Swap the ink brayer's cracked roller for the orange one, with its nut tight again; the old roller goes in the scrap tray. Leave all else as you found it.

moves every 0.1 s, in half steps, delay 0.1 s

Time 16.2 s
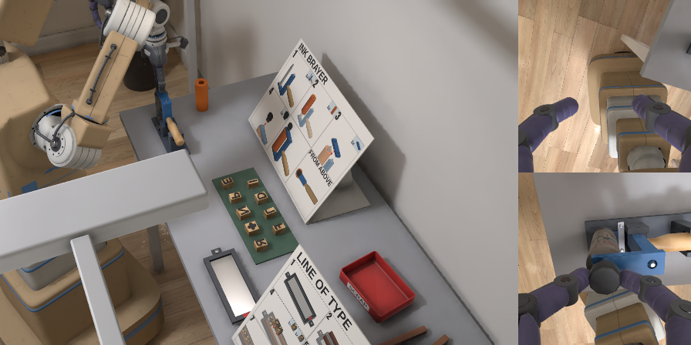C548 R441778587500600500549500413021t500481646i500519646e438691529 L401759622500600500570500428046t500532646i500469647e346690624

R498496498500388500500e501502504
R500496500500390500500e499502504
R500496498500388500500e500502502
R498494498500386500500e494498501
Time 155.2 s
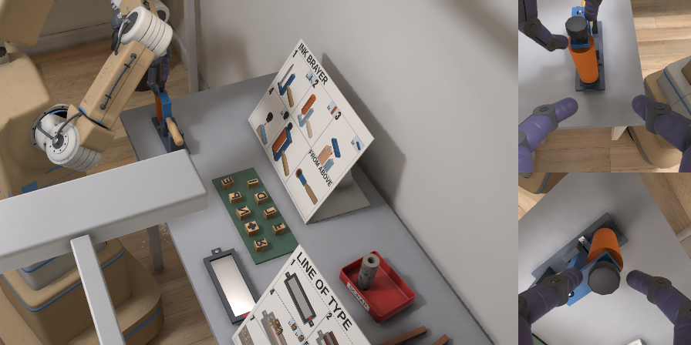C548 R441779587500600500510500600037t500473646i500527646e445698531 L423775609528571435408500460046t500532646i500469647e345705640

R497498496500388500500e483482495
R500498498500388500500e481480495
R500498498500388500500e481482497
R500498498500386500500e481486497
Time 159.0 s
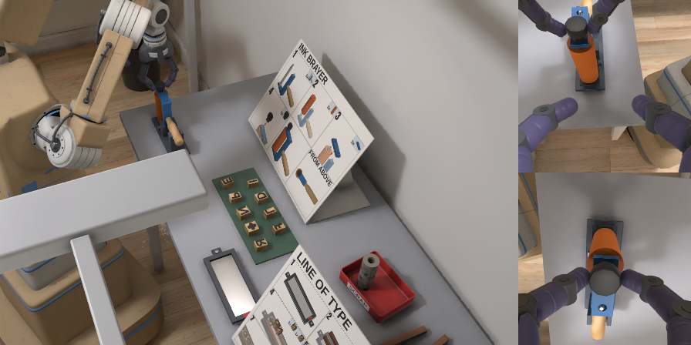C548 R441779587500600500590500544024t500480647i500521647e436690529 L423775609528571435408500460046t500532646i500469647e345705640

Rt500522490i500469485
Rt500533481i500454469
Rt500536478i500451464
R500496498500512500500t500536478i500450464
R500496498500538500500
R498496498502566500500
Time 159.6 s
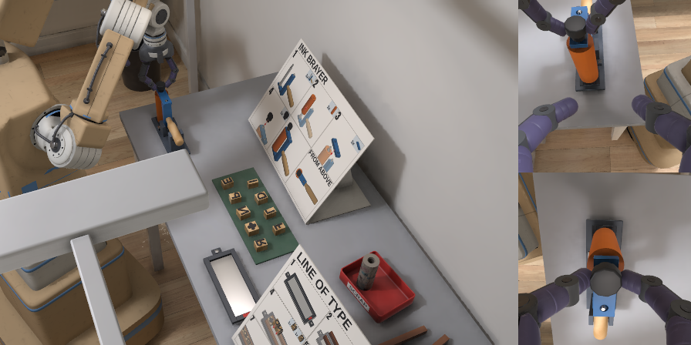C548 R441779587500600500594500534020t500483645i500519646e436690529 L423775609528571435408500460046t500532646i500469647e345705640

R498496498502592500500
R498496498500604500500
R500496498500610502500
R500496498500608500500
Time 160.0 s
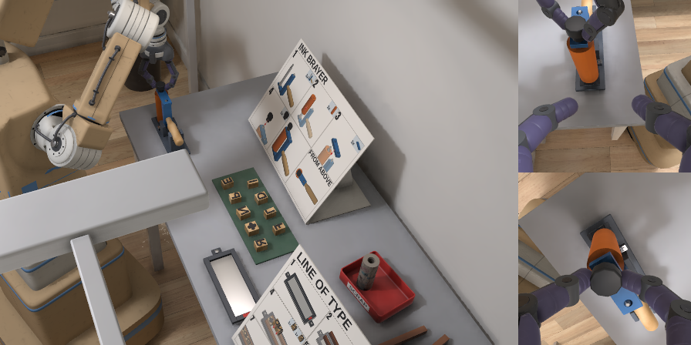C548 R441779587500600500594500466020t500483645i500519646e440693530 L423775609528571435408500460046t500532646i500469647e345705640

R499496496500608500500
R497496496500608500500
R497496496502610500500
R497496496500608500500
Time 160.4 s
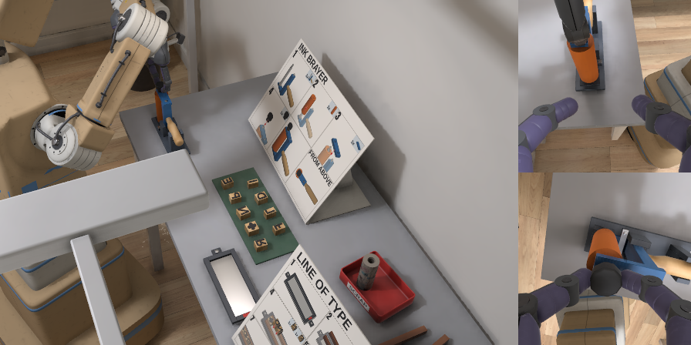C548 R441779587500600500543500410020t500483645i500519646e444697531 L423775609528571435408500460046t500532646i500469647e345705640

R500496498500608500500
R500496498500610500500e501510508
R497496496500610500500e494498503
R495496497500608500500e494498503
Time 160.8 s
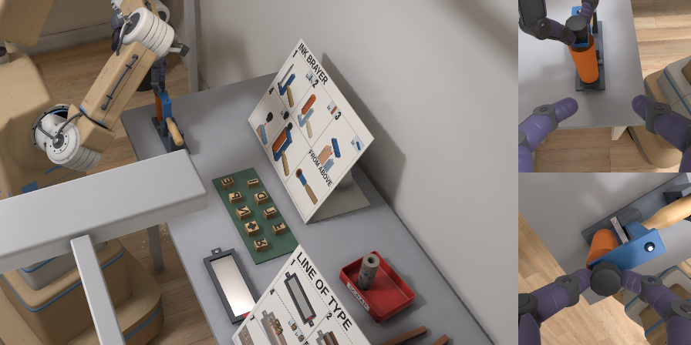C548 R441779587500600500477500403020t500483645i500519646e446699531 L423775609528571435408500460046t500532646i500469647e345705640

R498496498500608500500e499502504
R500496498500610500500e499504504
R500496498500608500500e499504504
R500496498502598500500e498502502
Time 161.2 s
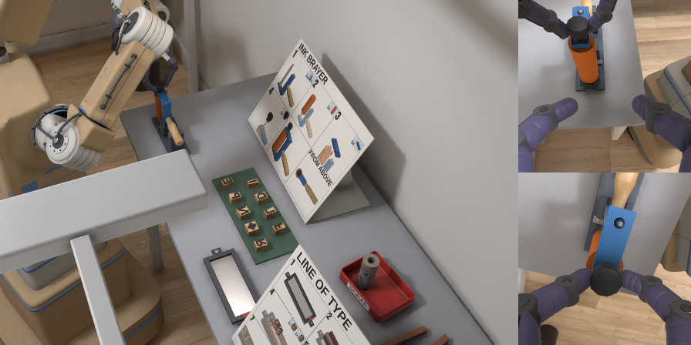C548 R441779587500600500411500454020t500483645i500519646e445699531 L423775609528571435408500460046t500532646i500469647e345705640

R498496498502584500500e498500502
R497496496500568500500e499504504
R500494498500558500500e495500505
R500494498500550500500e495500505
